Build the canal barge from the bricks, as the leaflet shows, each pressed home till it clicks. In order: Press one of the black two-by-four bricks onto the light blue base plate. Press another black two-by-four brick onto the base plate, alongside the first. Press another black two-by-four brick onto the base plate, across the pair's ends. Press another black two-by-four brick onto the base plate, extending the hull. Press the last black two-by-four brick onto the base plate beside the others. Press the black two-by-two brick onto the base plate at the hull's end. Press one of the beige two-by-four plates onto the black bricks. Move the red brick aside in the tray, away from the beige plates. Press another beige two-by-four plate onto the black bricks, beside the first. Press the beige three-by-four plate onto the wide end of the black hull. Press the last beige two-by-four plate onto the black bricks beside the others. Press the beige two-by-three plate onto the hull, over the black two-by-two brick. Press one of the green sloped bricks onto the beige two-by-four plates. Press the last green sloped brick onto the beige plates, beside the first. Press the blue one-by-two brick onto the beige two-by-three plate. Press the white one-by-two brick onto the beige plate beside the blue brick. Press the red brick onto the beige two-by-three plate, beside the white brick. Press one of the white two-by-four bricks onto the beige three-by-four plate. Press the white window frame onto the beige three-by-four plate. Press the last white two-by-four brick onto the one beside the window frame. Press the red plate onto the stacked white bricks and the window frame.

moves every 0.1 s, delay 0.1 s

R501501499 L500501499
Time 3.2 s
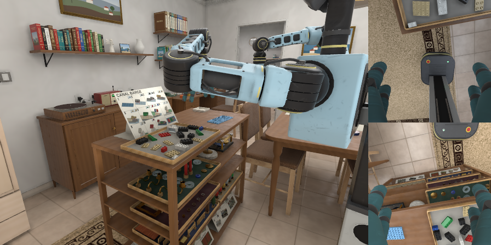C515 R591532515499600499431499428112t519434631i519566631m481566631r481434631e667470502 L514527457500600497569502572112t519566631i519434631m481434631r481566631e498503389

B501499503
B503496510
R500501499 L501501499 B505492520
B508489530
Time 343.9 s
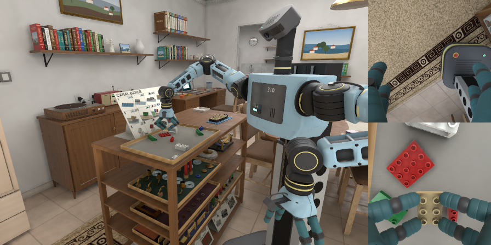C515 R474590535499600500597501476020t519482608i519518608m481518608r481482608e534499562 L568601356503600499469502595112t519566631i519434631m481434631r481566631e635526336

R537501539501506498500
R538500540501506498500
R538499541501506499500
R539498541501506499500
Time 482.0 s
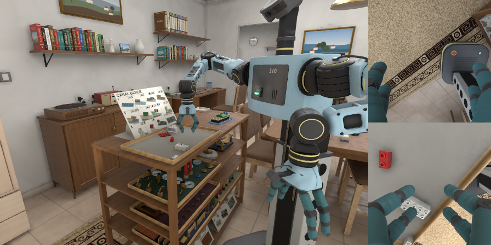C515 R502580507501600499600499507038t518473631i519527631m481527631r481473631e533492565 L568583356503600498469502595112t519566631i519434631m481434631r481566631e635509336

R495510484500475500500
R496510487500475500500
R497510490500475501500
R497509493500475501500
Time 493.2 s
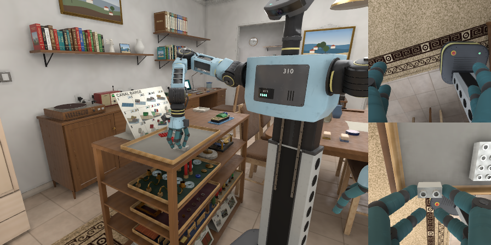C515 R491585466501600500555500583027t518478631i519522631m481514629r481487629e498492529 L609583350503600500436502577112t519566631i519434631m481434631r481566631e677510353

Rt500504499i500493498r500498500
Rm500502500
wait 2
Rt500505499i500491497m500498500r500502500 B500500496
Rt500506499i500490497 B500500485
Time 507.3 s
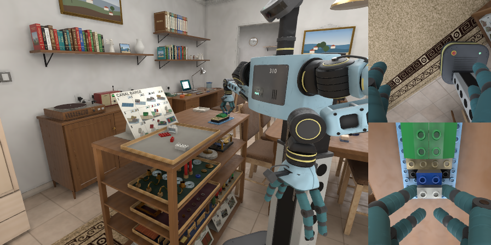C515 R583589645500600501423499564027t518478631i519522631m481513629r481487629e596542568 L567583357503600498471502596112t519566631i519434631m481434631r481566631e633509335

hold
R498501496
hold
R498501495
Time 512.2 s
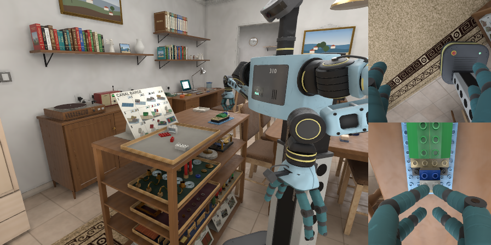C515 R582583644499600500423499564002t518493631i519511631m481511631r481489631e597540569 L567583357503600498471502596112t519566631i519434631m481434631r481566631e633509335

Ri500495500m500495500r500505500
Ri500494500m500495500r500505500
Rt500504499i500495498m500497499r500503499
Rt500511495i500485492m500486493r500514493
Rt500515491i500478487m500479488r500520488
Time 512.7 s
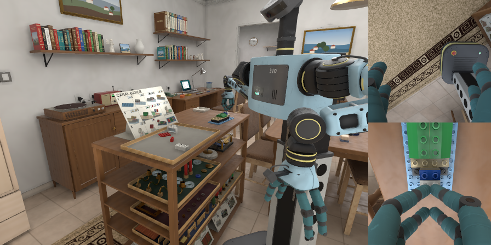C515 R582583644499600500423499564000t518495632i519508632m481506631r481493631e597540569 L567583357503600498471502596112t519566631i519434631m481434631r481566631e633509335

Rt500519488i500471481m500473482r500527482
Rt500522486i500467477m500469478r500531478
R499500497
R499503497r500530479
R499506497
R499508497
R499509497
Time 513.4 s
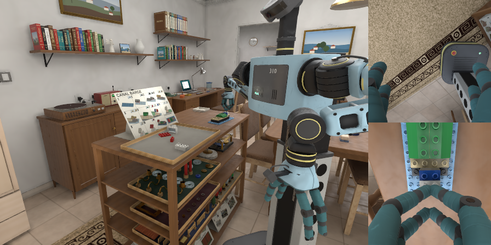C515 R582584644499600500423499564000t518497630i519507631m481505630r481495630e597540568 L567583357503600498471502596112t519566631i519434631m481434631r481566631e633509335

R499509497
R499510497
R499510497
R499512497500500499500
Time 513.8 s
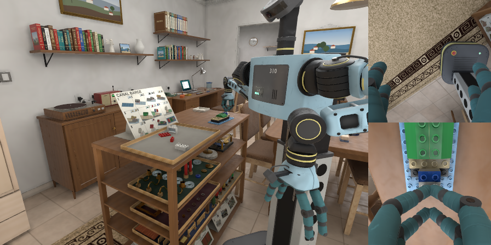C515 R582585645499600500423499564000t518497630i519506631m481505630r481495630e597540568 L567583356503600499471502596112t519566631i519434631m481434631r481566631e633509335

R500513497
R500514497
Ri500469479
R500515497
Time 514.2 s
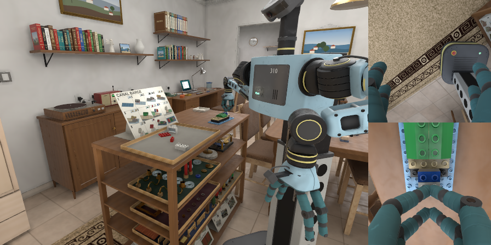C515 R582586645499600501423499564000t518497630i519506630m481505630r481495630e596540569 L567583356503600499471502596112t519566631i519434631m481434631r481566631e632509335

hold
R500516497t500521487
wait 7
R499507498500500499500
R500511497
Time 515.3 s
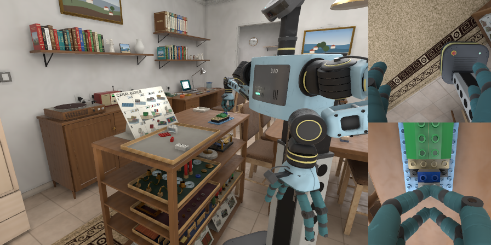C515 R582586645498600500423498564000t518497630i519506629m481505630r481495630e596540569 L567583356503600499471502596112t519566631i519434631m481434631r481566631e632509335

R500508496500500498500
R500504495
R499498494
R496491491
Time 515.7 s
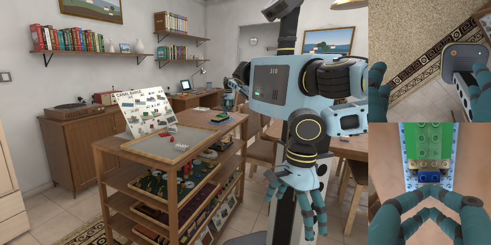C515 R582586645499600500423499564000t518497630i519506629m481505630r481495630e596540569 L567583357503600499471502596112t519566631i519434631m481434631r481566631e632509335

R491487486501498499500
R486483481501497500500
R480484476501494500500i500468478
R475487472500493500500t500520487
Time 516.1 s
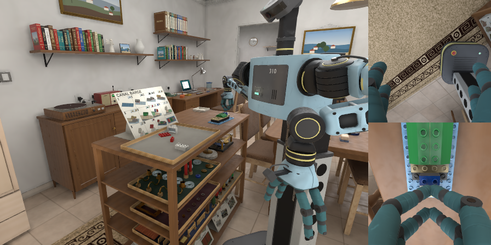C515 R580582641500600501422499563000t518497630i519507630m481505630r481495630e599542566 L566583357503600498471502596112t519566631i519434631m481434631r481566631e633509335

R471492467499490500500t500514491i500475485m500477485r500523486
R467494463499488500500t500502498i500491496m500493496r500507496 L499502499
R465495458499486500500t500492501i500504500m500506500r500495501e499514491
R463495455499484500500t500491501i500506501m500508501r500493501
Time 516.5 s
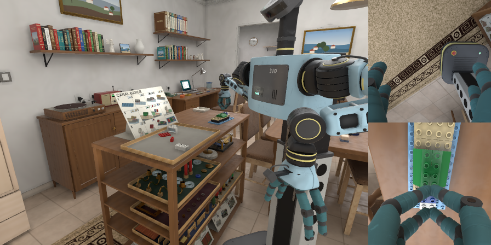C515 R572579633500600502417499555000t518496630i519507630m481505630r481495630e601545564 L567583357503600498471502596112t519566631i519434631m481434631r481566631e633509335

R462496453499481500500i500507501r500493501
R462498453499479500500t500494501i500507501m500507501r500493501
R462499453499478500500t500496500e502505495
R462499454498477500500t500496500i500504500m500505500r500495500
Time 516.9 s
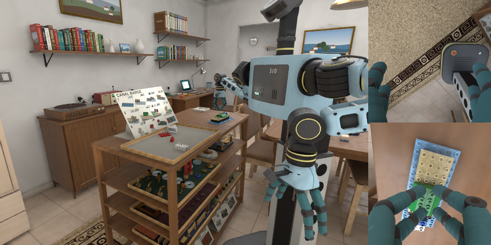C515 R561578620500600502408499539010t518487631i519513631m481513631r481487631e601550560 L567583357503600498471502596112t519566631i519434631m481434631r481566631e633509335

R461500455498476500500i500503500e501499501
R460501455498476501500t500496500i500504500m500504500r500496500
R460501454499476501500
R460501453499476501500t500496500i500504500m500504500r500496500e495498504
